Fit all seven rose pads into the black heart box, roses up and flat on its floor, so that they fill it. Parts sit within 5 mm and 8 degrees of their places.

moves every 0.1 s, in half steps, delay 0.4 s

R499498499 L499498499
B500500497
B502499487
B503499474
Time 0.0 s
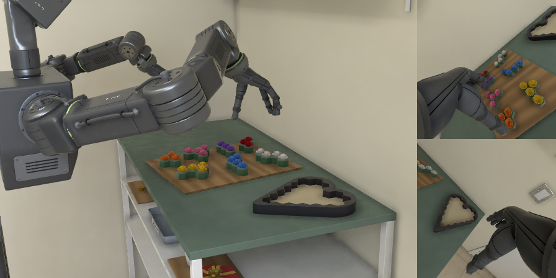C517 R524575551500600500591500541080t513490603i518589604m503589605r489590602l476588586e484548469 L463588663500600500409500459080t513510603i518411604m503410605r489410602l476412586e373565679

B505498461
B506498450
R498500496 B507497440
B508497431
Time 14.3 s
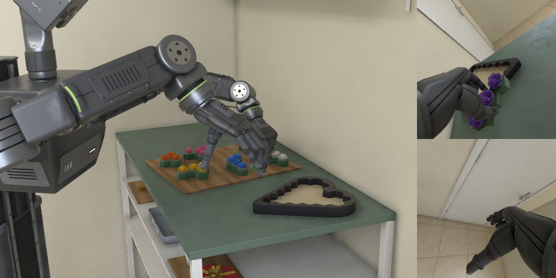C517 R507575460500600500597500476080t513490603i518589604m503589605r489590602l476588586e425548420 L535625613500600500445500584018t513482604i512440605m505462553r491464547l482465543e458568660

L514544445499518499500
L508544464
L503536479499506499500
L501522490
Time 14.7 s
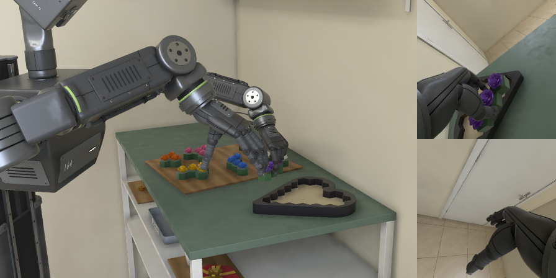C517 R507575459500600500597500476080t513490603i518589604m503589605r489590602l476588586e425548420 L540628597499600500460499592018t513482605i512440605m505462553r491464547l482465543e470569652

hold
L499500499501500499500
hold
hold
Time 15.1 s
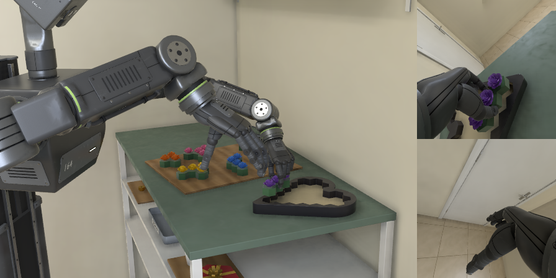C517 R507575459500600500597500476080t513490603i518589604m503589605r489590602l476588586e425548420 L542635591499600500466500594018t513482605i512440605m505462553r491464547l482465543e474571649

hold
L497500500
hold
L499502501
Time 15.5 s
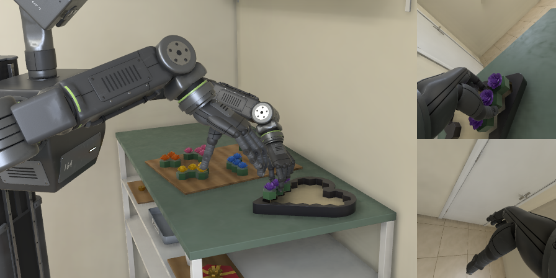C517 R507575459500600500597500476080t513490603i518589604m503589605r489590602l476588586e425548420 L542636591500600500466500594018t513482605i512440605m505462553r491464547l482465543e474572648

L499504501
L499504501
L497504500500502500500
L497504500
hold
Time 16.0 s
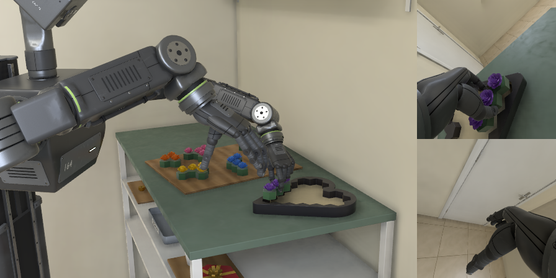C517 R507575459500600500597500476080t513490603i518589604m503589605r489590602l476588586e425548420 L542637591500600500466500594018t513482605i512440605m505462553r491464547l482465543e474572648

hold
hold
L497500500
L497502500
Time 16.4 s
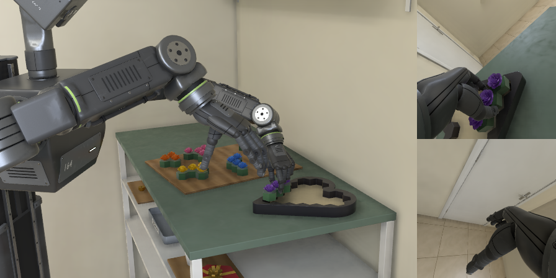C517 R507575459500600500597500476080t513490603i518589604m503589605r489590602l476588586e425548420 L542638591500600500467500594018t513482605i512440605m505462553r491464547l482465543e475573648

L497504500
L499504501
L497506500e507496495
L497506500
L497508500
L497506500
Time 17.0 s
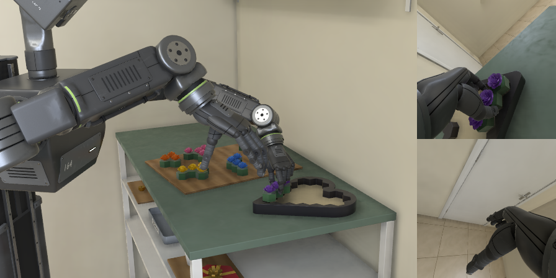C517 R507575459500600500597500476080t513490603i518589604m503589605r489590602l476588586e425548420 L542638591500600500467500594018t513482605i512440605m505462553r491464547l482465543e475573648

L497506500
L497506500
L499506499
hold
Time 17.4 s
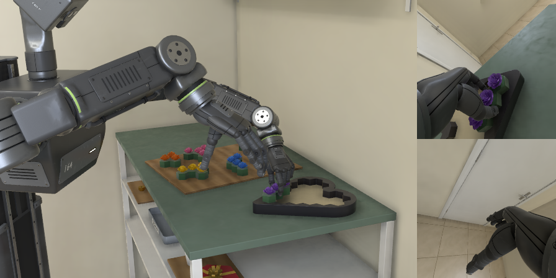C517 R507575459500600500597500476080t513490603i518589604m503589605r489590602l476588586e425548420 L542640591500600500467500594018t513482605i512440605m505462553r491464547l482465543e475572648

L499502499
L497498500
hold
hold
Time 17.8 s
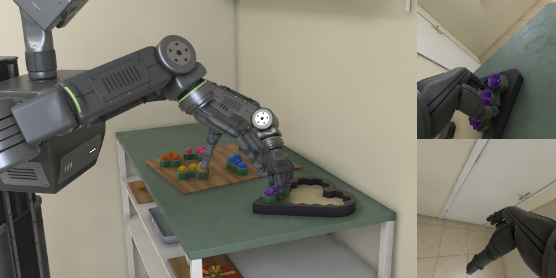C517 R507575459500600500597500476080t513490603i518589604m503589605r489590602l476588586e425548420 L542641591500600500467500594018t513482605i512440605m505462553r491464547l482465543e475573648

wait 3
Lt501489498i502511498
Lt500496499i500504499
Lt500501500i500499500
Lt500501500i500499500
Lt500502500i500498500
Lt500502500i500498500
Lt500506500i500494500m500500501r500501501l500500501
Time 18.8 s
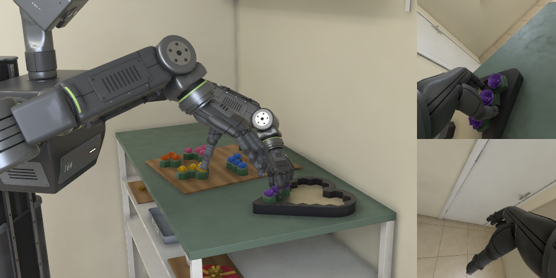C517 R507575459500600500597500476080t513490603i518589604m503589605r489590602l476588586e425548420 L542641591500600500467500594019t513483604i512440605m505462553r491464547l482465543e475573648

Lm500501505r500500503l500500502
Lm500500505r500501504l500502504
Li500498500m500500505r500503504l500501502
Lm500500505r500502504l501502504
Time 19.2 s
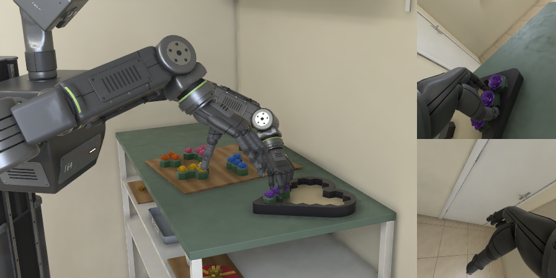C517 R507575459500600500597500476080t513490603i518589604m503589605r489590602l476588586e425548420 L542641591500600500467500594024t512486605i512436605m505462553r491464547l482465543e475573648

Lr500501504l501501503
Ll501501503
Lm500500501
Lm500500501r500500501l500500501
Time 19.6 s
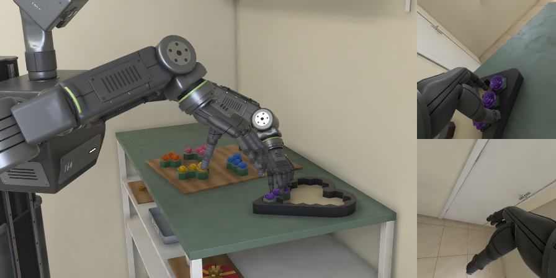C517 R507575459500600500597500476080t513490603i518589604m503589605r489590602l476588586e425548420 L542641591500600500467500594030t512490605i512432605m505463558r491466552l481466546e475573648

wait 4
L499500501
hold
hold
hold
L497486500t500502500i500498500
L497472500
L495452506499496499500
